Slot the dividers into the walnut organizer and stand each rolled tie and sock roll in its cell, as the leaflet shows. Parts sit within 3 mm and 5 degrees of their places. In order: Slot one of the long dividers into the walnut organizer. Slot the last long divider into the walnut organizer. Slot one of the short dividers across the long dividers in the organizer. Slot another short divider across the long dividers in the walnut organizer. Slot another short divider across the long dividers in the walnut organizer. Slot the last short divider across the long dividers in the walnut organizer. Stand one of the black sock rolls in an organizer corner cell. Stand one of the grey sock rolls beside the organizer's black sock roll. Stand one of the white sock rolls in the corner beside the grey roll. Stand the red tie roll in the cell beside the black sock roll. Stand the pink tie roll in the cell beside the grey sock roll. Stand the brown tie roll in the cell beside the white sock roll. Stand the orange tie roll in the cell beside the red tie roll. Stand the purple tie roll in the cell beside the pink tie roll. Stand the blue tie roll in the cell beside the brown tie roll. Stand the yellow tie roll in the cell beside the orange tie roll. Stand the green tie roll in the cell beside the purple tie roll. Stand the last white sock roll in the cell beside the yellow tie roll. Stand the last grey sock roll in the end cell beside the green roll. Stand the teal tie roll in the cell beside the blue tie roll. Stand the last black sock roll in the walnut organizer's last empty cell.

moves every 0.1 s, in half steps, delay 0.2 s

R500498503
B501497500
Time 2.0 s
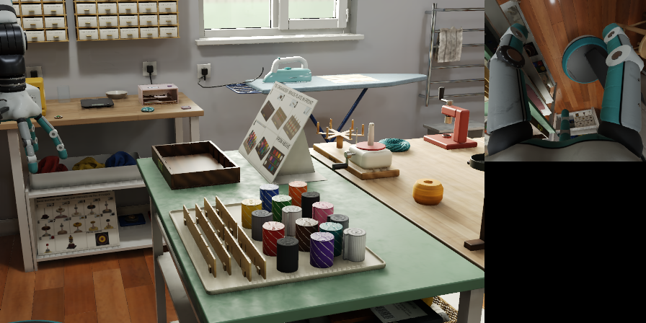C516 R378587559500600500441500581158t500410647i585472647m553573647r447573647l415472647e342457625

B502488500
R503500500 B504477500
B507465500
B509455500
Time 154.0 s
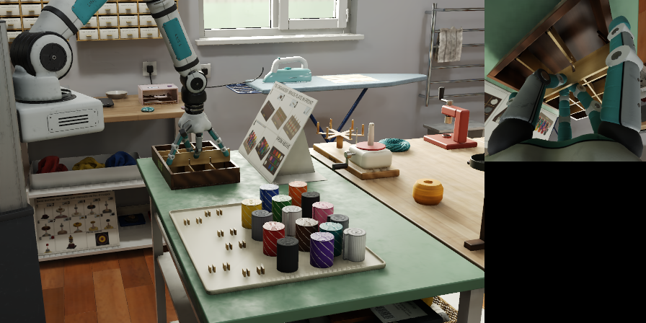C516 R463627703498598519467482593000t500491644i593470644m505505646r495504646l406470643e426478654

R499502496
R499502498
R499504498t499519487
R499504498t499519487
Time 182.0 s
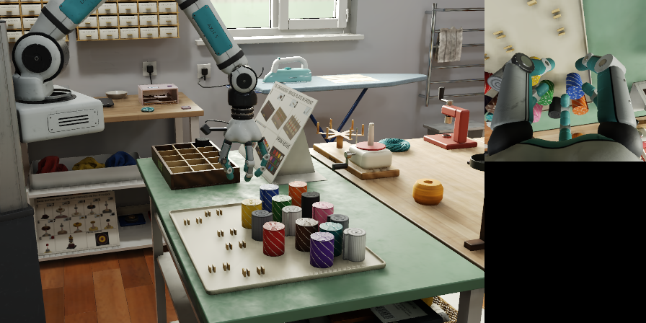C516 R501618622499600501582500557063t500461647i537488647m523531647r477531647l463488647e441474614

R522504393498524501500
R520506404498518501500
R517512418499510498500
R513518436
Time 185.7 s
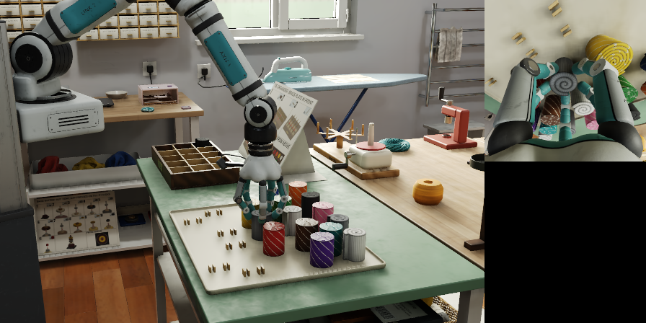C516 R511631584500600500593500537047t500469648i529491647m518525648r481527648l468489648e451487595

Rt500514495i486505493m490485493r512484492l520507492
Rl518506493
Rm489486493r509484493
hold
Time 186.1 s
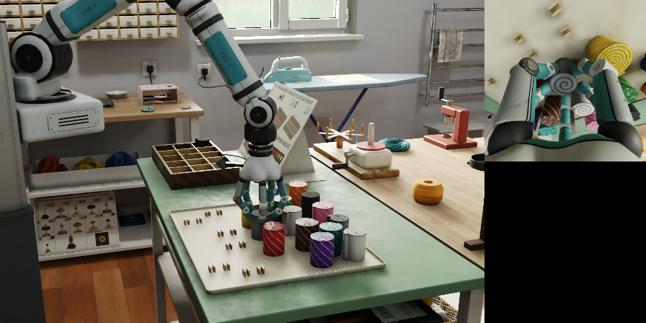C516 R511631584500600500593500537046t500470647i528491646m518524647r482526647l470490647e451487595

Rl518505493
hold
hold
R498476501
R498450501
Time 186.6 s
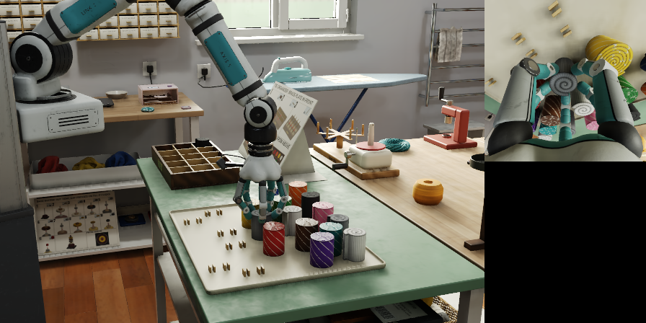C516 R511631584500600500593500537045t500470647i528491646m518524647r482526647l470490647e451487595

R496428505
R494420512500498500500
R482424540500492500500
R473438572500486500500
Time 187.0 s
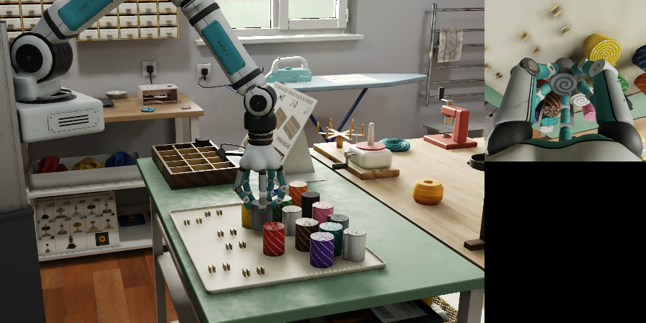C516 R511622585500600500593500537045t500470647i528491646m518524647r482526647l470490647e447481596

R466464593500482500500
R464484600501480502500
R463494603501480502500
R463496603500480500500m488487493r509484493l518504493
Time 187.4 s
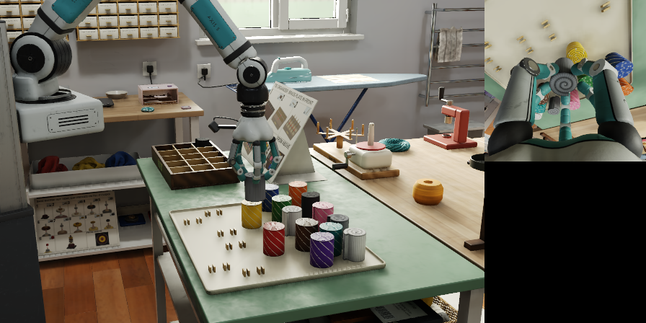C516 R506610598500600500589500546045t500470647i528491646m518524647r482526647l470490647e438471603

R462496604500480500500
R460496605501480502500
R462496604503480500500
R463496603503480500500
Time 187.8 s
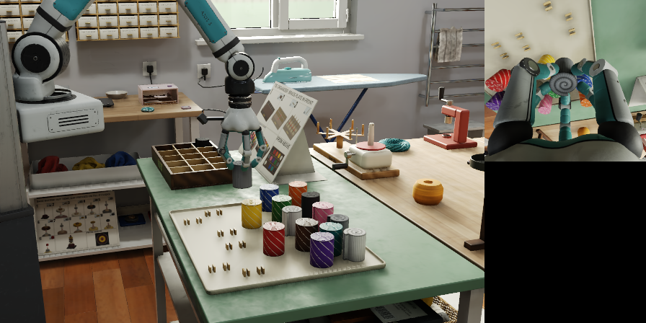C516 R498609621500600499581500559045t500470647i528491646m517524647r481525647l470490647e434468614

R462496601501480502500
R463496603500480500500
R463496603502480499500
R462496601503480500500
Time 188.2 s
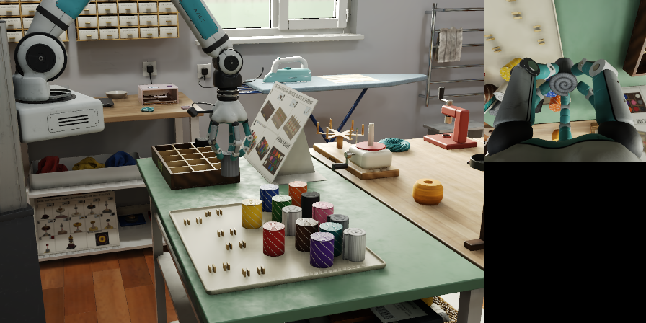C516 R490608643499600499571501570045t500470647i528491646m517524647r481525647l470490647e430466624

R462498601503480500500
R462500601503480500500
R461500602501480502500
R462498604500480500500
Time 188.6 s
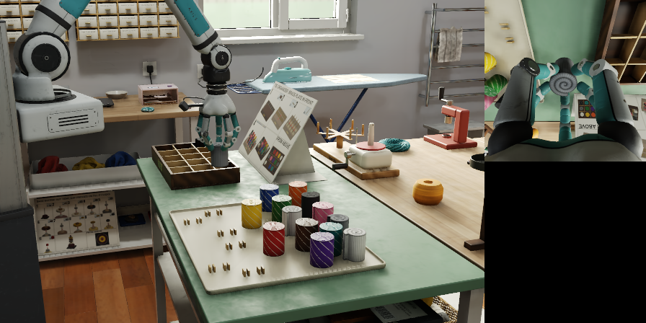C516 R482608666500600500560500580045t500470647i528491646m517524647r481525647l470490647e426467634

R463498603502480499500
R464496600503480500500m490487493l518506492
R464496600501482502500
R465496602501480502500
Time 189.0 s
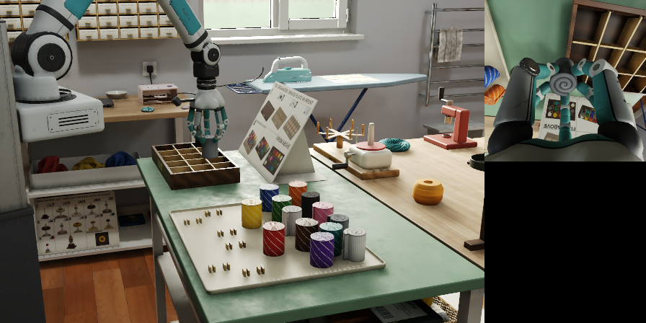C516 R473608689500600499547500588045t500470647i527491646m517524647r481525647l470489647e422469645

R463500603503480500500
R463500603503480500500
R463498603502480499500
R464498600500480500500
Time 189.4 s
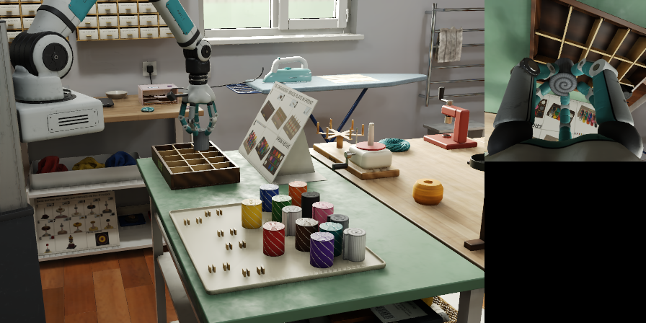C516 R465608712500600500533501594045t500470647i527491646m517524647r481525647l470490647e419474655

R464500600501480502500
R463500603503480500500
R465500602502480499500
R466502596502480499500
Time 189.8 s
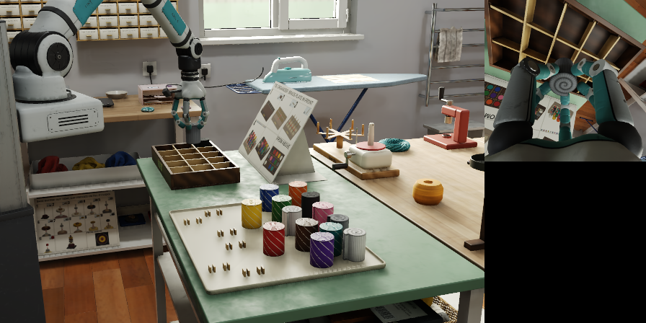C516 R457609734500600499519501598045t500470647i527491646m517524647r481525647l470490647e415482667

R469512584503482500500
R474522566503484500500
R482536543
R491542521
